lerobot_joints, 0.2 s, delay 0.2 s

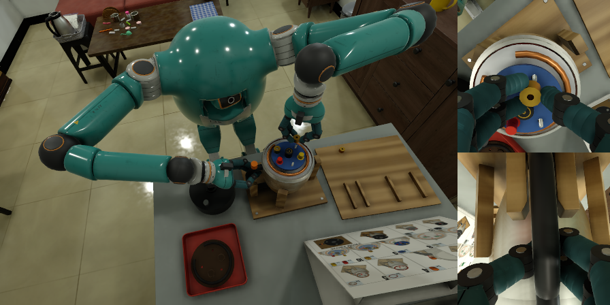R joints 110 69 -86 123 114 -22 -119, 431 39 132, 1 84 -54, -100 2 0, 0, tips 0 4 143, 12 9 146, -12 5 145. L joints 137 76 -78 118 -60 97 125, 403 165 251, -1 1 -100, 63 78 0, 9, tips 0 13 145, 12 -12 147, -12 -13 146. Torso joints 374. Base. Camera 745 -34 784, -54 1 -84, 19 97 -11
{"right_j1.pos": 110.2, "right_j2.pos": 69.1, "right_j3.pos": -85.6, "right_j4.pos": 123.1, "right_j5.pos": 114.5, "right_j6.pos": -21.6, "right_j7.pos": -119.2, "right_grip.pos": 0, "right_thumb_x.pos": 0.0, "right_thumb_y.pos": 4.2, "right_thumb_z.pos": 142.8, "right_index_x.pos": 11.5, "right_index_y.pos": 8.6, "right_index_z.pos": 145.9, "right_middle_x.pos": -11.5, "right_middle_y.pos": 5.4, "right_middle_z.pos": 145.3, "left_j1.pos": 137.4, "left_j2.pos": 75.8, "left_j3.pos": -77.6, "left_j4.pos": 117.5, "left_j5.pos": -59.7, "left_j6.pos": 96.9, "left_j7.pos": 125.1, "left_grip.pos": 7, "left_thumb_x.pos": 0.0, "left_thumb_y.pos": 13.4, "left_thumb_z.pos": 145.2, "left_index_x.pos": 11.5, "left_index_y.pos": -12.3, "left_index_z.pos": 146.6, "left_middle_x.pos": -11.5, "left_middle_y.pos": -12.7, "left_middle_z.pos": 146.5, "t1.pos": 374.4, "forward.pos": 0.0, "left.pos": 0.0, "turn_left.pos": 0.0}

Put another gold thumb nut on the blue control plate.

{"right_j1.pos": 109.7, "right_j2.pos": 69.7, "right_j3.pos": -85.1, "right_j4.pos": 123.2, "right_j5.pos": 115.1, "right_j6.pos": -22.1, "right_j7.pos": -120.1, "right_grip.pos": 0, "right_thumb_x.pos": 0.0, "right_thumb_y.pos": 10.2, "right_thumb_z.pos": 139.4, "right_index_x.pos": 11.5, "right_index_y.pos": 2.6, "right_index_z.pos": 143.1, "right_middle_x.pos": -11.5, "right_middle_y.pos": -2.9, "right_middle_z.pos": 141.6, "left_j1.pos": 137.5, "left_j2.pos": 75.4, "left_j3.pos": -77.7, "left_j4.pos": 117.5, "left_j5.pos": -59.8, "left_j6.pos": 96.5, "left_j7.pos": 127.4, "left_grip.pos": 0, "left_thumb_x.pos": 0.0, "left_thumb_y.pos": 3.4, "left_thumb_z.pos": 141.2, "left_index_x.pos": 11.5, "left_index_y.pos": -4.4, "left_index_z.pos": 143.9, "left_middle_x.pos": -11.5, "left_middle_y.pos": -4.8, "left_middle_z.pos": 143.7, "t1.pos": 374.4, "forward.pos": 0.0, "left.pos": 0.1, "turn_left.pos": 0.0}
